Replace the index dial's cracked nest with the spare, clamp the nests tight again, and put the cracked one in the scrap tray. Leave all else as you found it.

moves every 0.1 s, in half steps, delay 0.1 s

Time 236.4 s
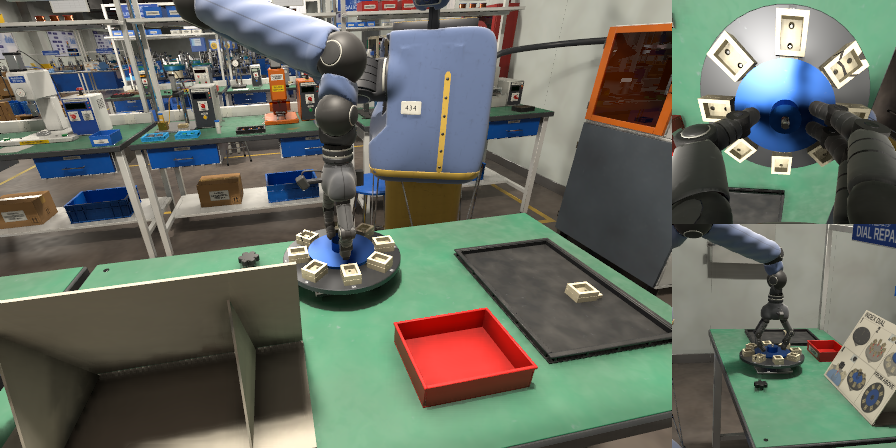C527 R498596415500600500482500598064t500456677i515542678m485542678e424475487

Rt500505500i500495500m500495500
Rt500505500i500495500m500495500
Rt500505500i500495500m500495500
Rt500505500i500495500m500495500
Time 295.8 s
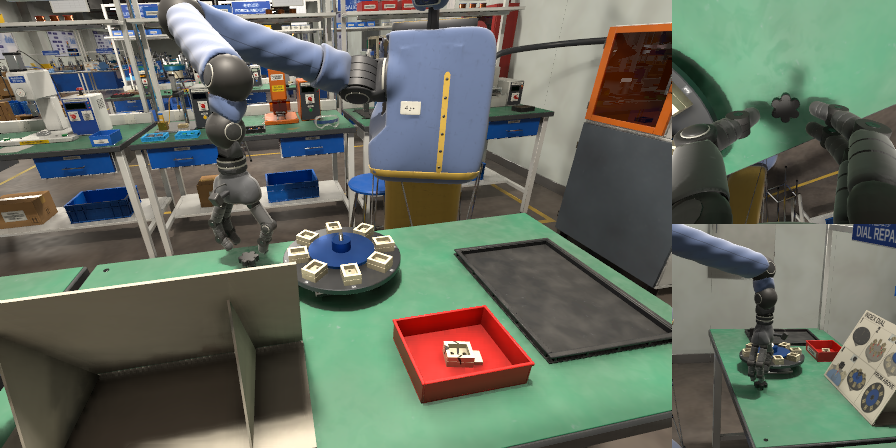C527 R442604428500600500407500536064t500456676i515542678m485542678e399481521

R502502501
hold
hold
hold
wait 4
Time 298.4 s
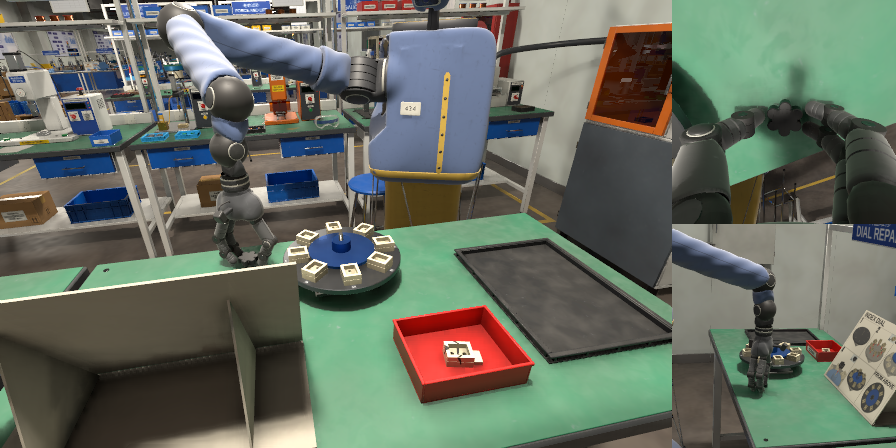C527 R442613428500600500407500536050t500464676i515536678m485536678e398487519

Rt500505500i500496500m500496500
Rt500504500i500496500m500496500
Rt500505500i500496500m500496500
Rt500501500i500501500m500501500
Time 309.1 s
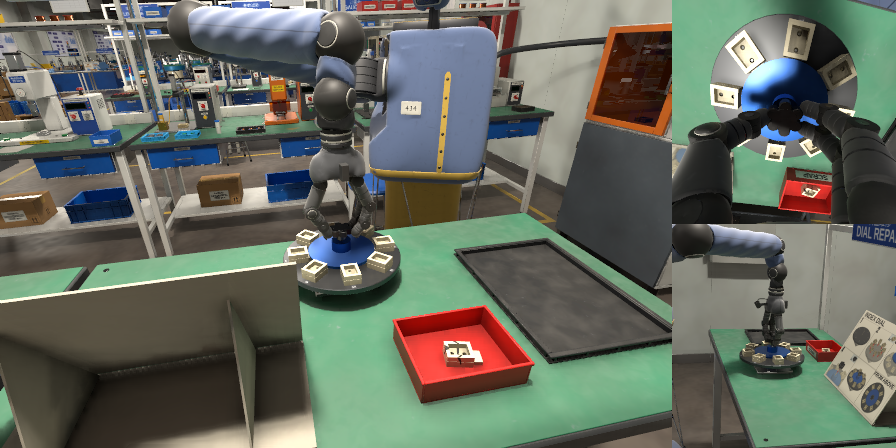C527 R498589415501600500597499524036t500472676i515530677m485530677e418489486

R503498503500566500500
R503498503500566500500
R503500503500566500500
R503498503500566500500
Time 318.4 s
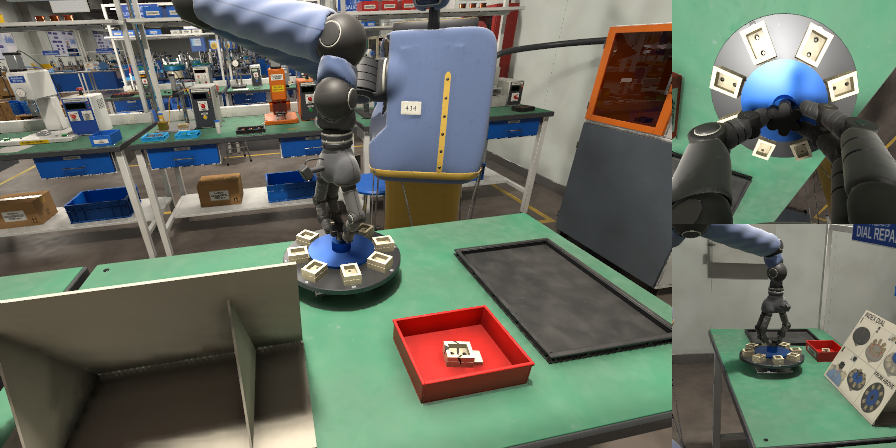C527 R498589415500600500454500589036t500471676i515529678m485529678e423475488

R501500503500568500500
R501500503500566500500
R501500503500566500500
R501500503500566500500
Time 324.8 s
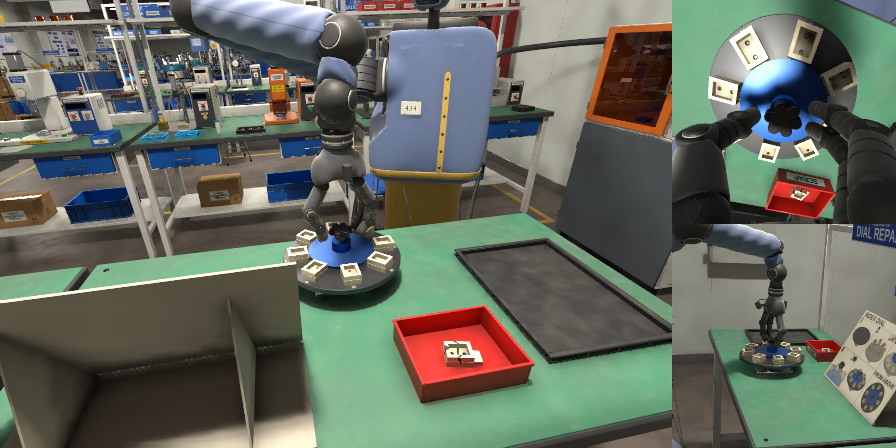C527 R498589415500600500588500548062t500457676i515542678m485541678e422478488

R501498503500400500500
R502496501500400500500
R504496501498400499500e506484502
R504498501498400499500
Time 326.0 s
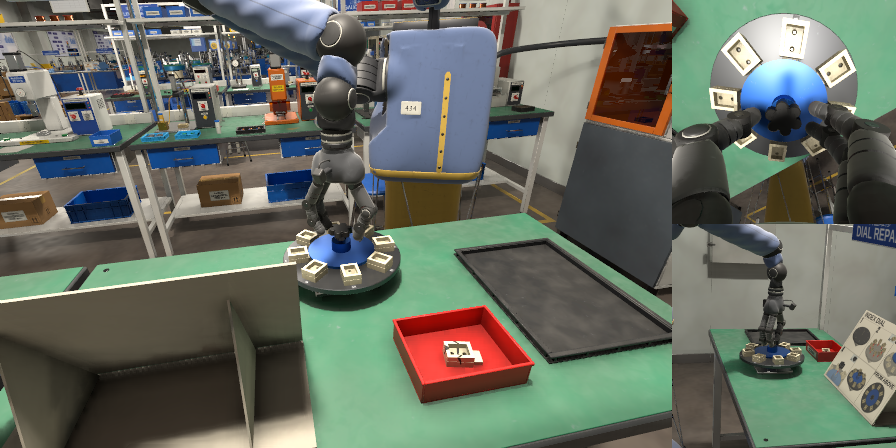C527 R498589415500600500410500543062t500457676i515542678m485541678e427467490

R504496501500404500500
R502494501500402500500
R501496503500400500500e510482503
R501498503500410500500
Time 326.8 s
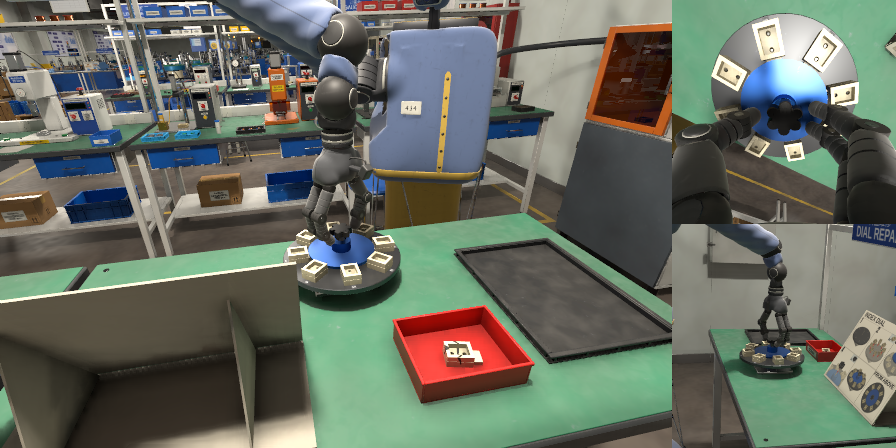C527 R498589415500600500423500436062t500457676i515542678m485541678e430461491

Rt500505500i500495500m500495500
hold
Rt500505500
Rt500505500i500495500m500495500
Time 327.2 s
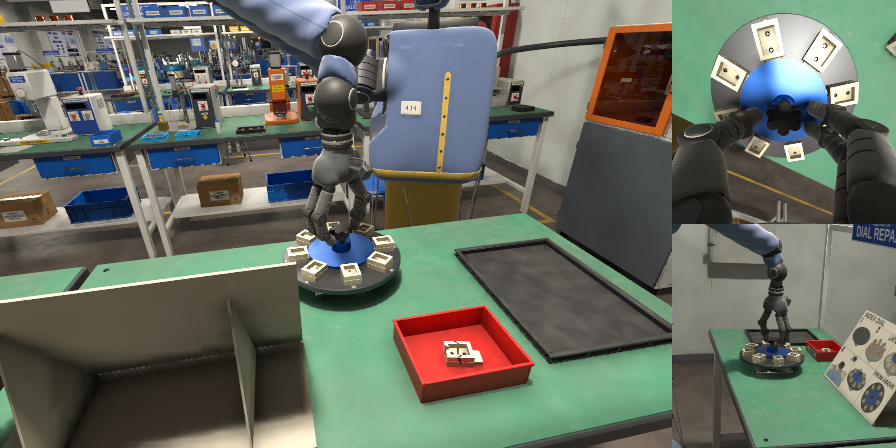C527 R498589415500600500423500437055t500461677i515539678m485538678e430461491

Rt500505500m500495500
Rt500505500i500495500m500495500
Rt500505500i500496500m500495500
Rt500505500i500496500m500496500
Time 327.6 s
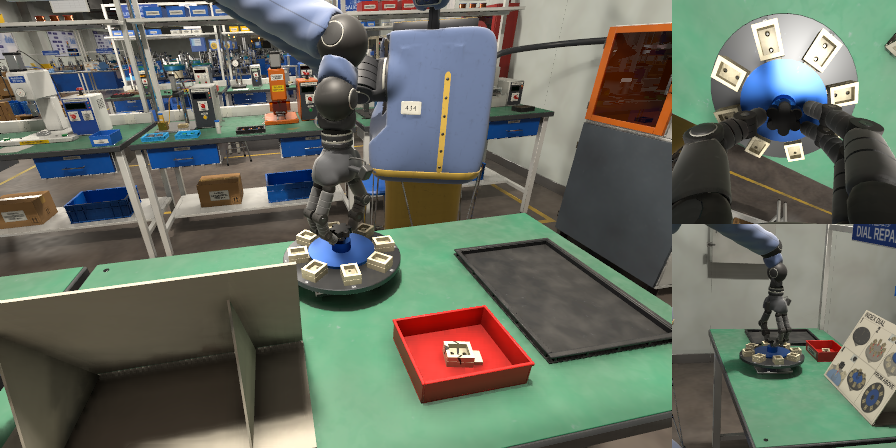C527 R498589415500600500422500437045t500466677i515534678m485533678e430461490

Rt500501500i500496500m500496500
Rt500499500i500496500m500501500
Rt500507498i500496499m500495499
Rt500518495i500489497m500488497
Rt500525491i500483495m500482495
hold
Rt500524491i500482494m500481494
Ri500481494
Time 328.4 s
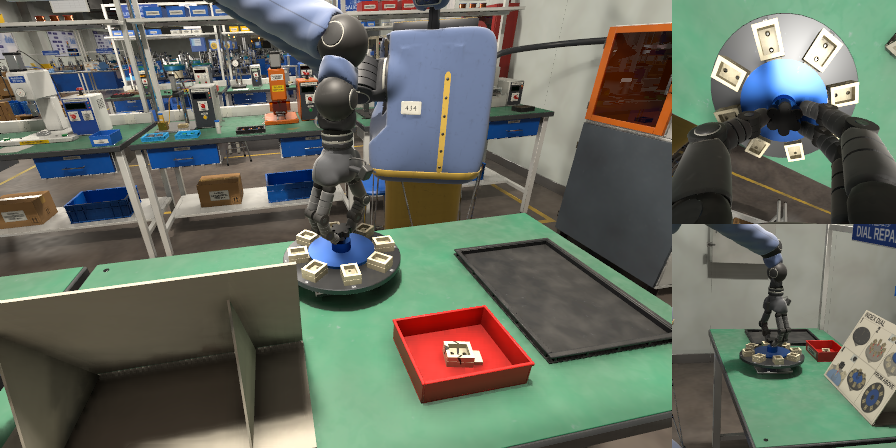C527 R498589415500600500422500437036t500471676i515529678m485529678e430461490

Rt500525491m500480494
hold
Rt500526490i500481494
Ri500480494m500479494
Rt500527489m500479493
R502498501500506500500
R502500501500530500500
R502500501500554500500
R502500501500564500500
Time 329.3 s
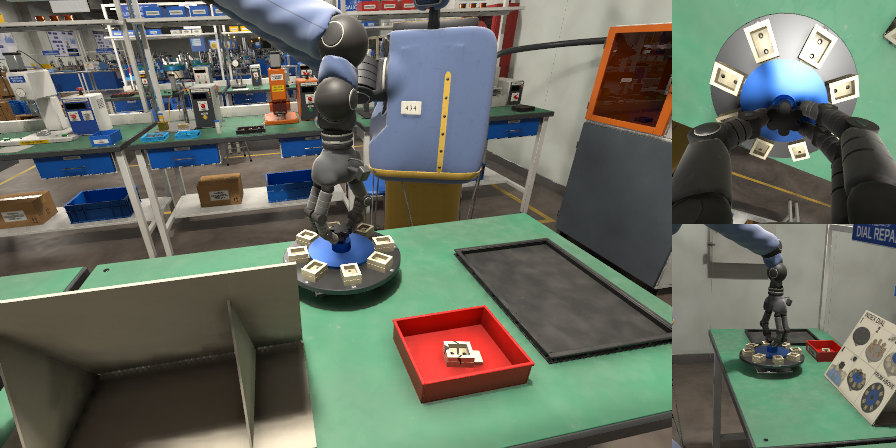C527 R498589415500600500414500448036t500471676i515529678m485529678e430462490

R502500501500566500500
R502500501500568500500
R502500501500568500500
R502500501500568500500
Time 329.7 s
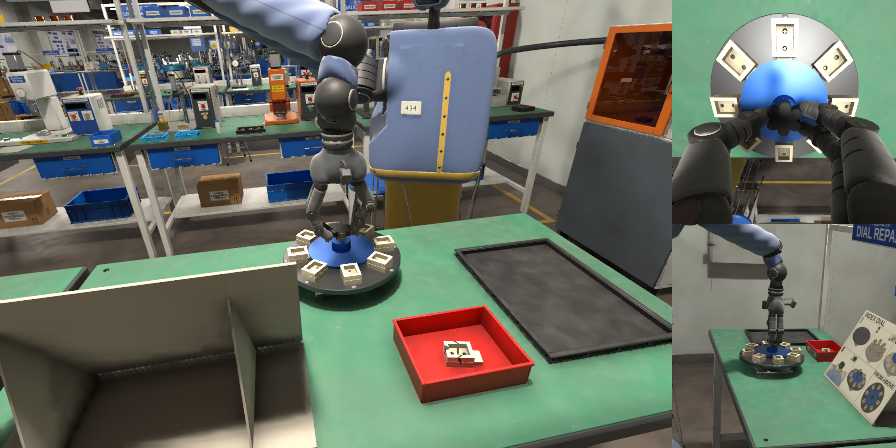C527 R498589415500600500400500494036t500471676i515529678m485529678e427466490

R502500501500568500500
R502500501500568500500
R502500501500568500500
R501500503500568500500
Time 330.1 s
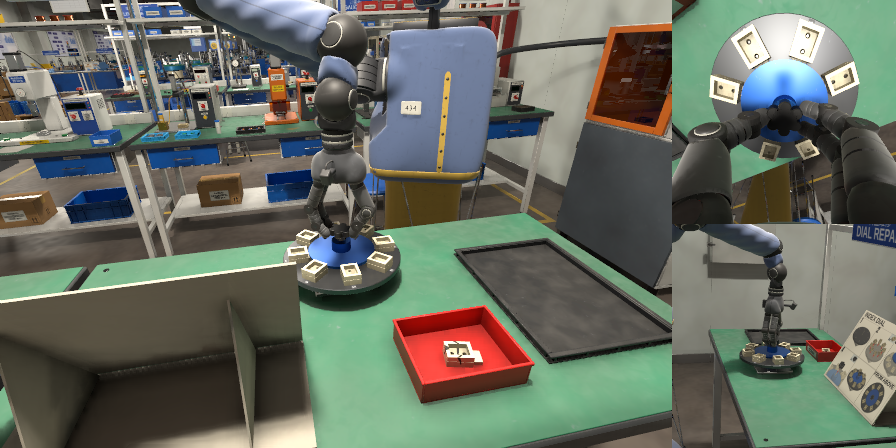C527 R498589415500600500409500542036t500471676i515529678m485529678e425470489

R501500503500566500500
R501500503500566500500
R501500503500568500500
R501500503500568500500
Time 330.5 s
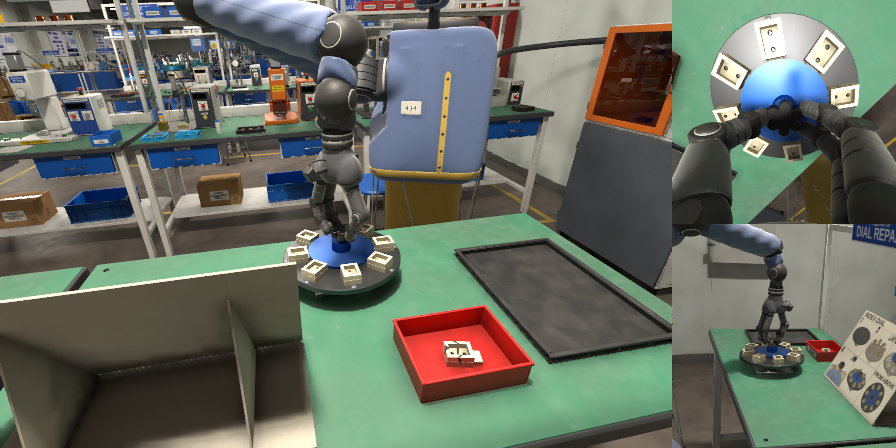C527 R498589415500600500439500579036t500471676i515529678m485529678e423474489

R501500503500568500500
R501500503500566500500
R501500503499566502500
R501500503499568502500
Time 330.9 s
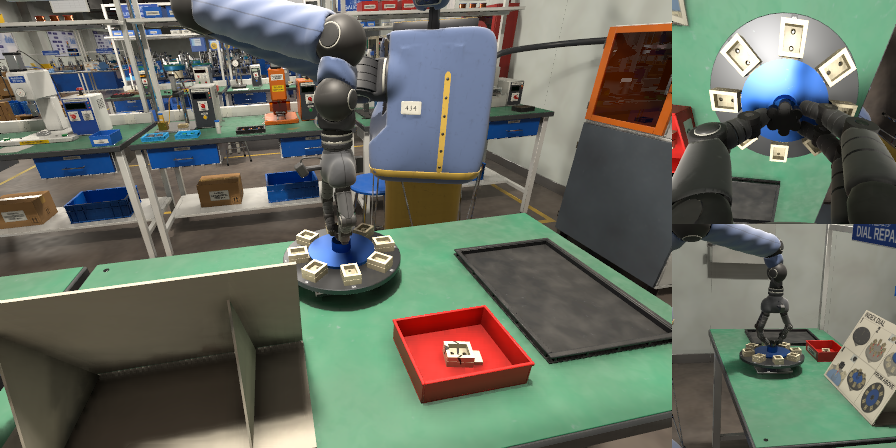C527 R498589415500600500484500599036t500471676i515529678m485529678e422477488

R501500503500568500500
R501500503500566500500
R501500503500566500500
R501500503500568500500
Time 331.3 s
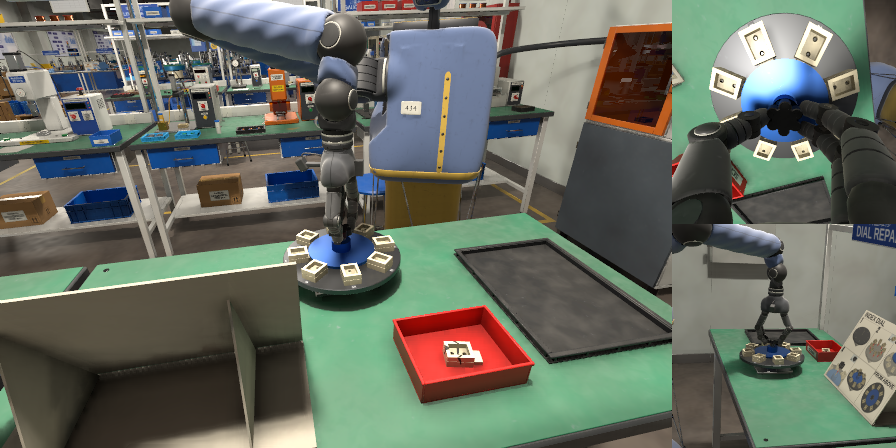C527 R498589415500600500532500595036t500471676i515529678m485529678e421481487

R501500503500568500500
R501500503500566500500
R501500503500566500500
R503500503500566500500
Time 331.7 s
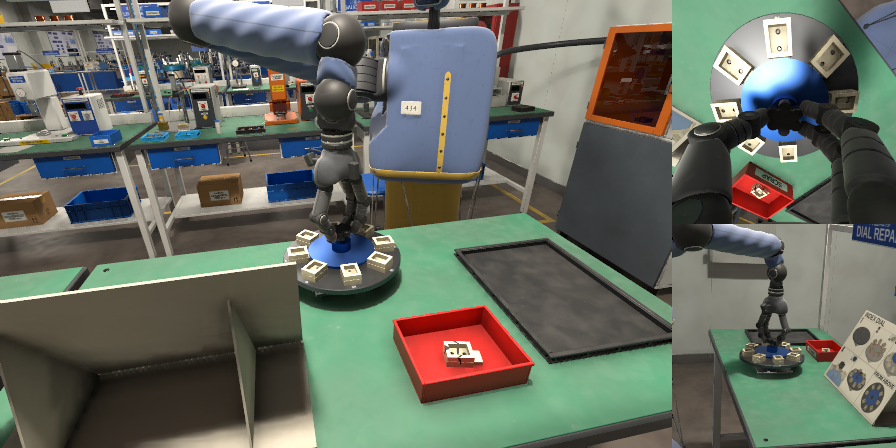C527 R498589415500600500573500569036t500471676i515529678m485529678e420484487

R503500503502568501500
R503500503502568501500
R503500503499566502500
R503500503499566502500
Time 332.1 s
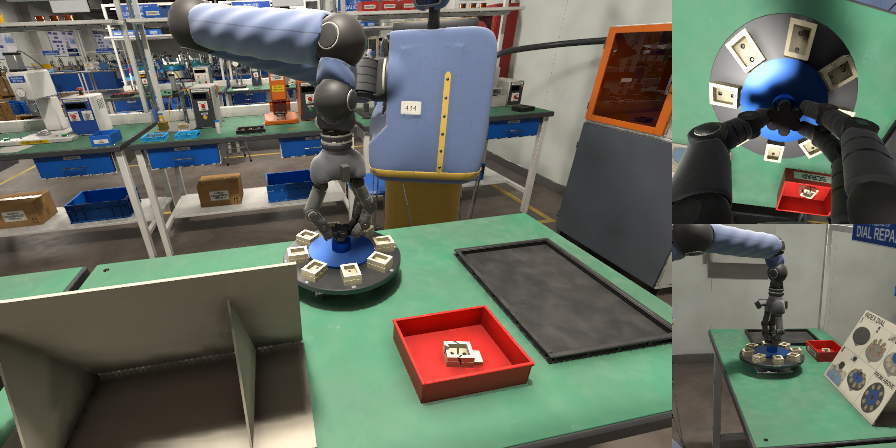C527 R498589415500600500596499526036t500471676i515529678m485529678e419487486

R503500503500566500500
R503500503500566500500
R503500503500566500500
R503500503500568500500
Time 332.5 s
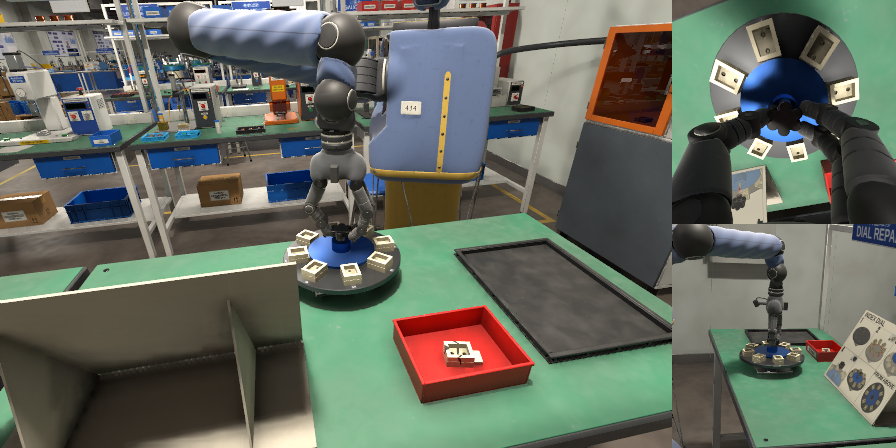C527 R498589415500600500598500479036t500471676i515529678m485529678e418490486

R503500503500568500500
R503500503500566500500
R503500503502566501500
R504498501502566501500
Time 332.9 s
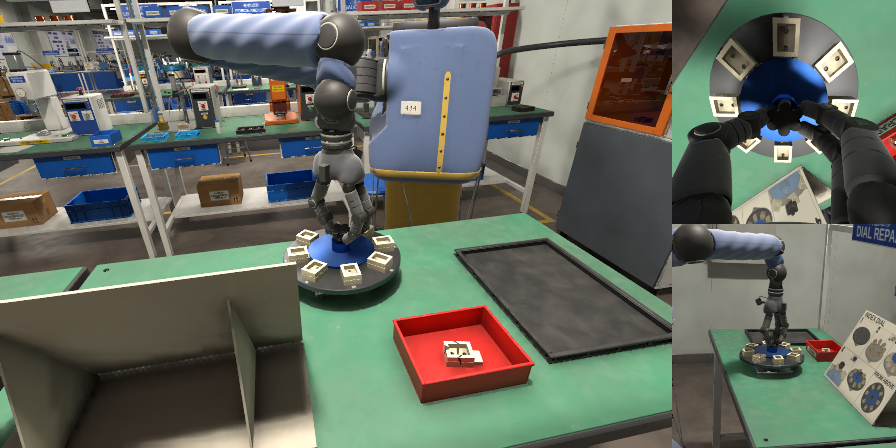C527 R498589415500600500576499435036t500471676i515529678m485529678e417493485

R504500501500568500500
R504500501500568500500
R504498501500566500500
R504498501500558500500
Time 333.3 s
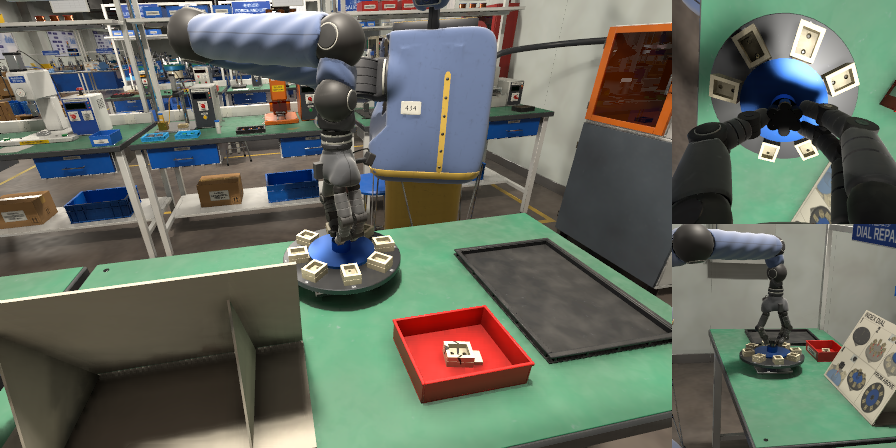C527 R498589415500600500536500407036t500471676i515529678m485529678e417493485

R504498501500534500500
hold
hold
Rt500524491i500481494m500481494e501490503
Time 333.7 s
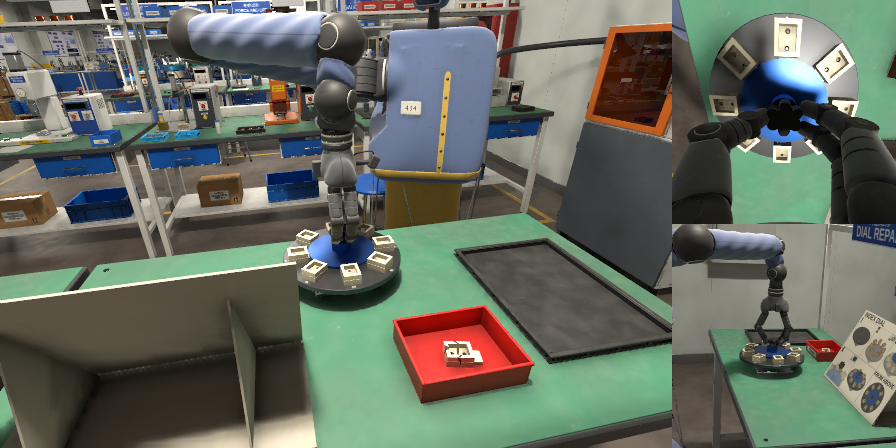C527 R498589415500600500516500401036t500471676i515529678m485529678e417493485

Rt500511497i500491498m500491498
Rt500499500i500501500m500501500
Rt500498500i500502500m500502500
Rt500498500i500503500m500503500
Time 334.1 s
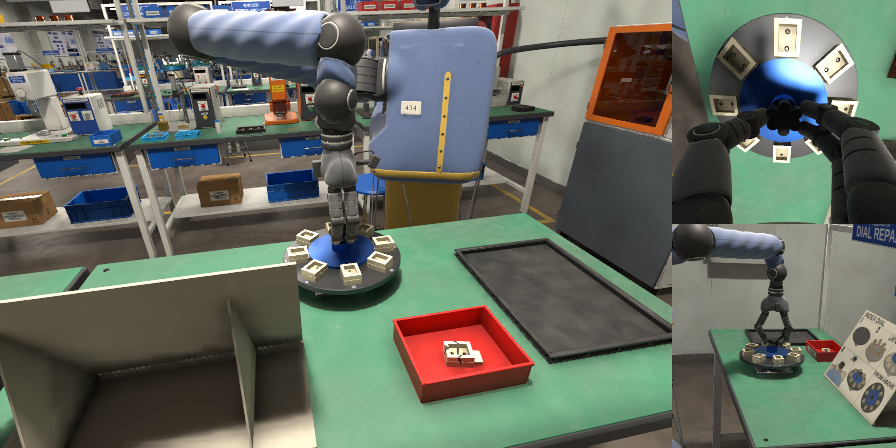C527 R498589415500600500516500401039t500469676i515530678m485530678e418491486

Rt500497500i500504500m500504500
Rt500490500i500509500m500509500
Rt500488500i500509500m500509500
R501498503t500492500
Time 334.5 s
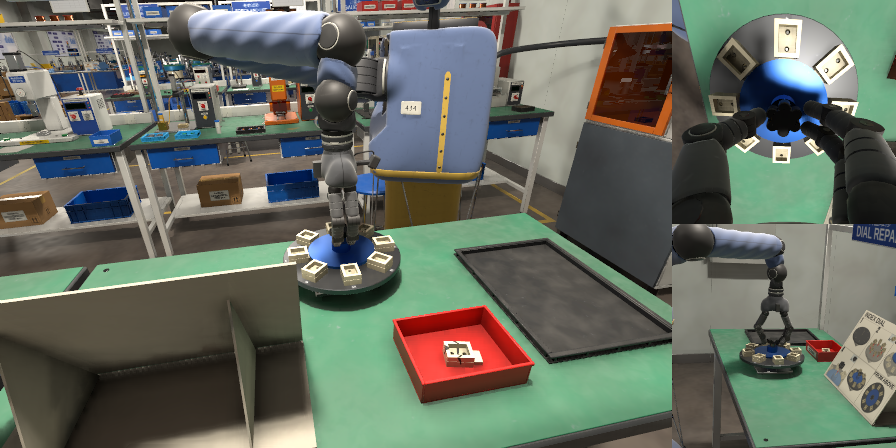C527 R498590415500600500516500401052t500462676i515537678m485537678e418491485

hold
hold
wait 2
R504498501500476500500e506472506
R504498501500440500500e510456507
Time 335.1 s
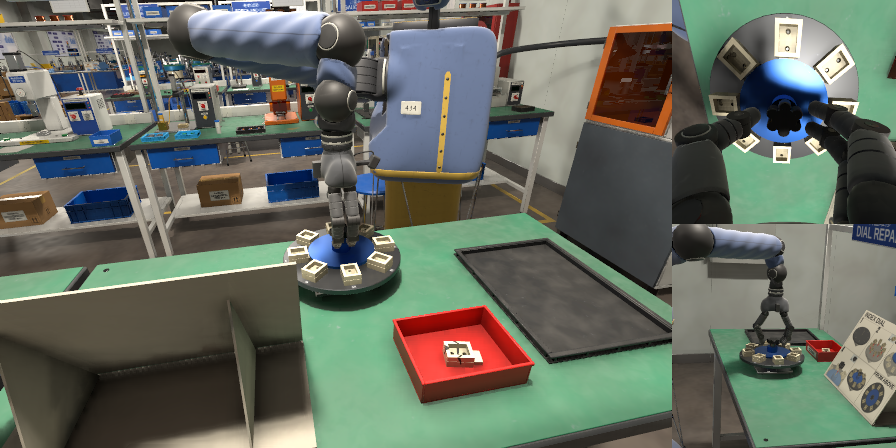C527 R498590415500600500516500401062t500457676i515541678m485541678e418491486

R502494501500416500500
R502496501500406500500e503486505
R502498501500402500500
R502496501500400500500e503488503
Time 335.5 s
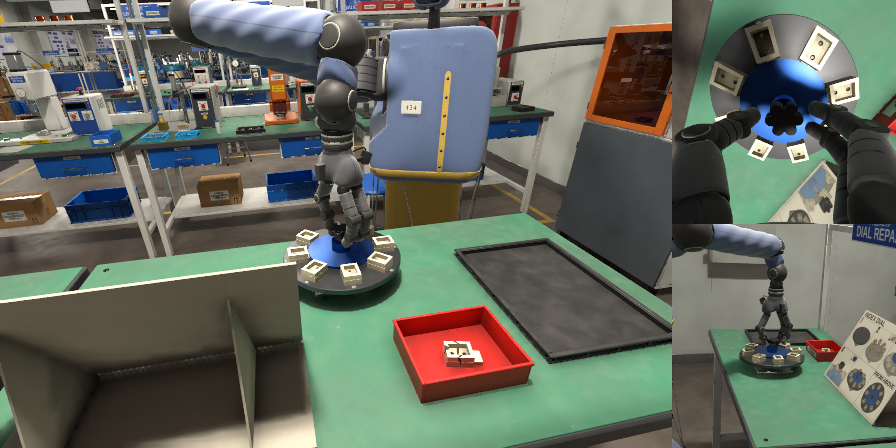C527 R498590415500600500564500423062t500457676i515541678m485541678e420484487

R502496501498400499500
R503496503498400499500e503486505
R503496505500400500500
R503496503499400502500
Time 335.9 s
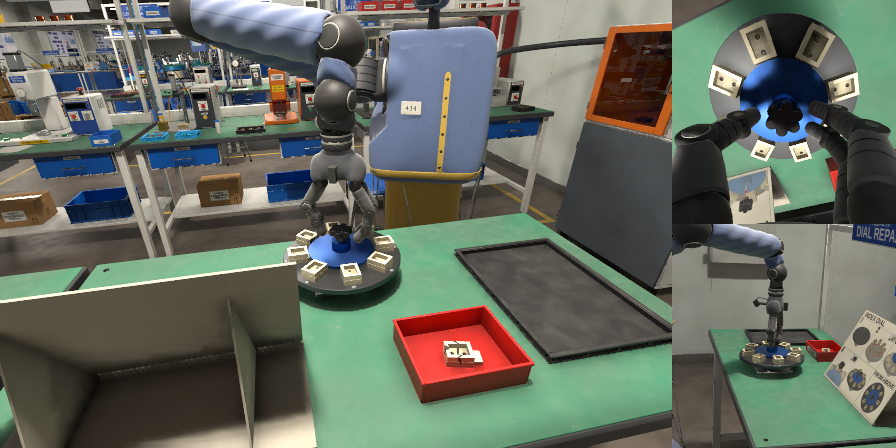C527 R498590415501600500599499486062t500457676i515541678m485541678e421481488

R502496501500400500500e506486502
R502496501500400500500
R502496501500400500500e505484504
R501498503500400500500
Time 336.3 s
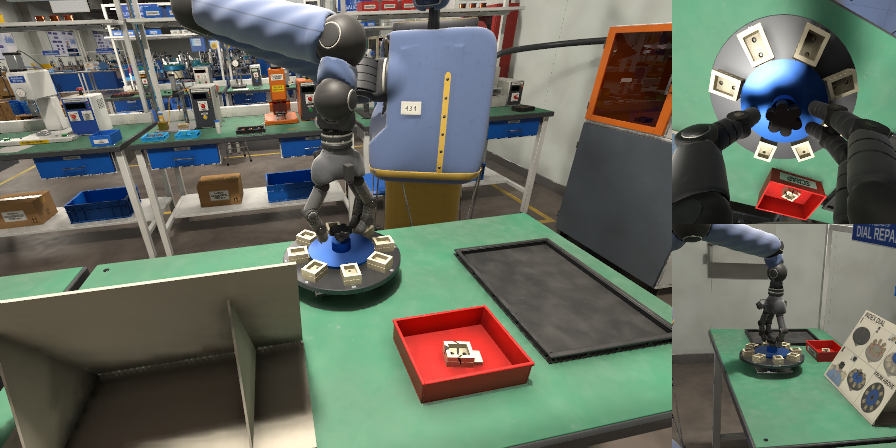C527 R498589415500600501583499556062t500457676i515541678m485541678e422477488

R501496503500402500500e505484504
R502496501498400499500
R504496501498400499500
R502498501500400500500e508484502
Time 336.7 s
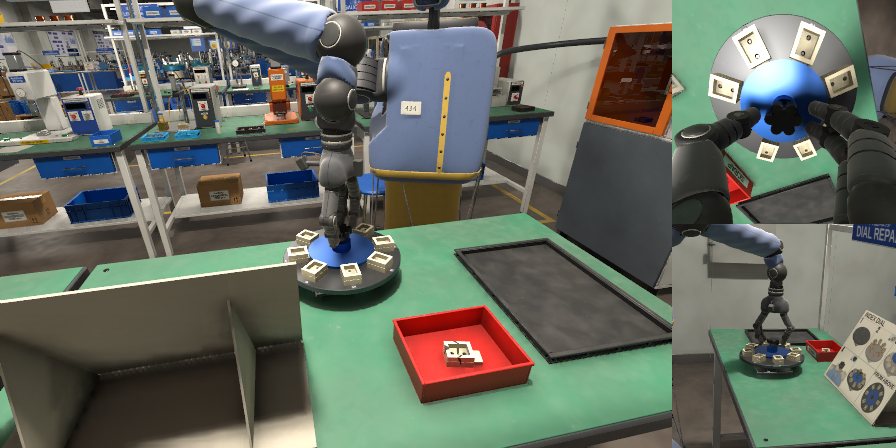C527 R498589415500600500524499597062t500457676i515541678m485541678e424473489

R502496501500400500500
R504496501500400500500
R504496501498402499500e508484502
R502496501498406499500
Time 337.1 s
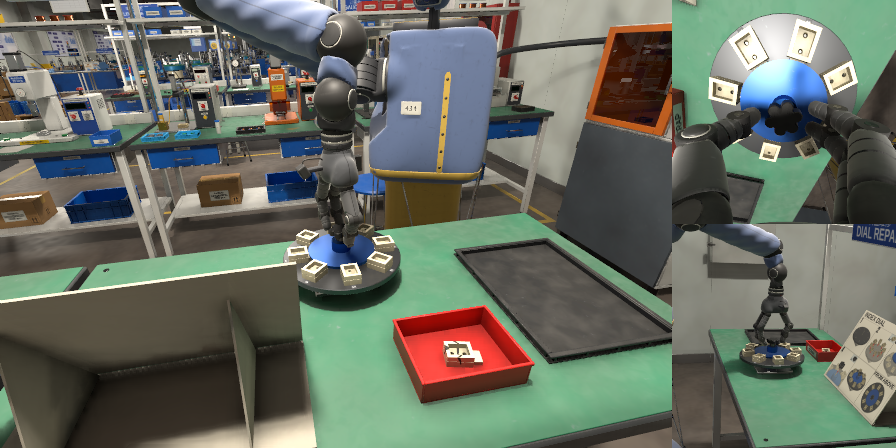C527 R498589415500600501453499588062t500457676i515541678m485541678e425470489

R501496503500406500500e499498502
R501498503500404500500
R502498501500402500500
R502496501500400500500
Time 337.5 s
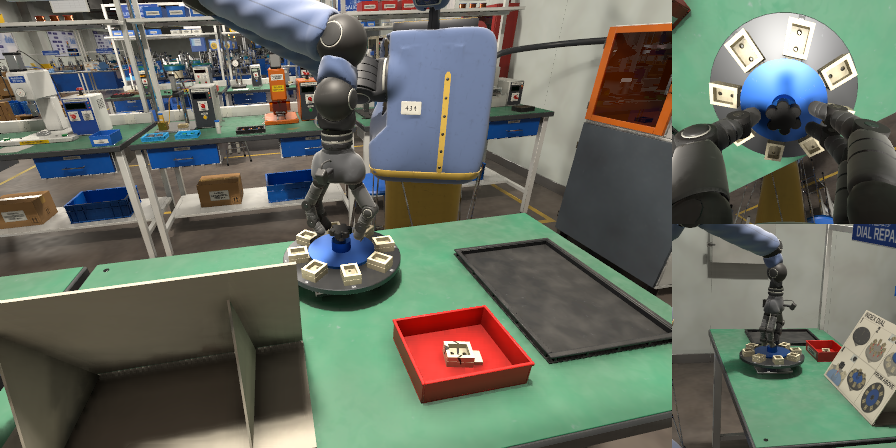C527 R498589415500600500407500537062t500457676i515541678m485541678e427467490

R504496501500400500500e512480502
R504496501498402499500
R502496501498400499500
R499496502500426500500
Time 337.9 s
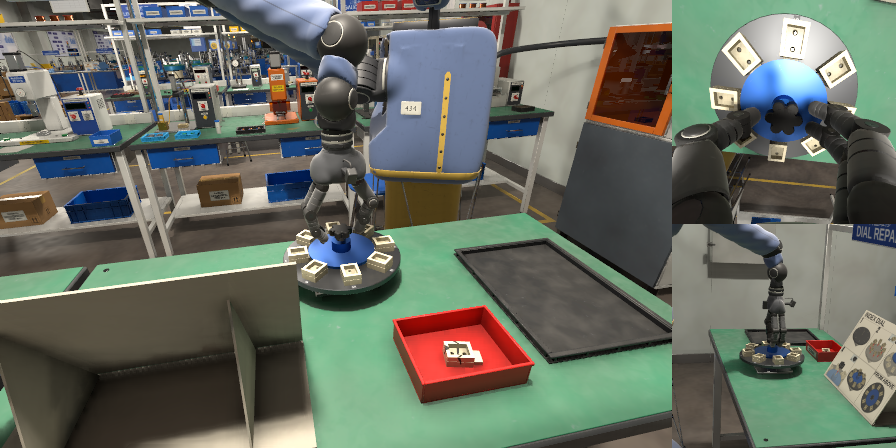C527 R498589415500600500406500466062t500457676i515541678m485541678e429463490

R502496501500464500500
R504498501
hold
Rt500501500m500499500
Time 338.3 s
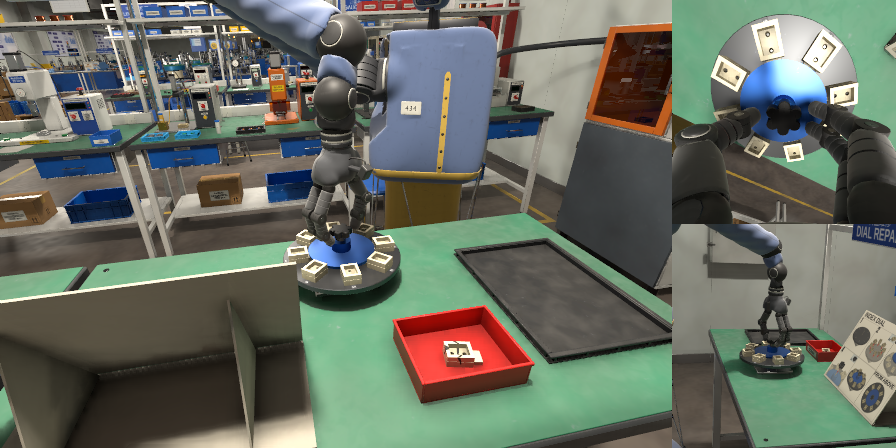C527 R498589415500600500423500436062t500457676i515541678m485541678e430461491

Rt500505500i500495500m500495500
R504498501
R504500501t500505500m500495500
Rt500505500i500495500m500495500
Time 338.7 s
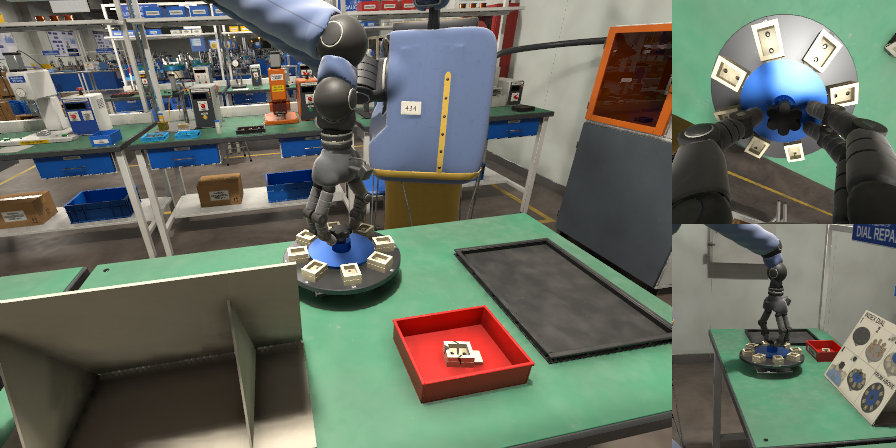C527 R498589415500600500423500437054t500461676i515538678m485537678e430461491

Rt500505500i500495500m500495500
Rt500505500m500495500
Rt500505500i500495500m500495500
Rt500505500i500496500m500495500
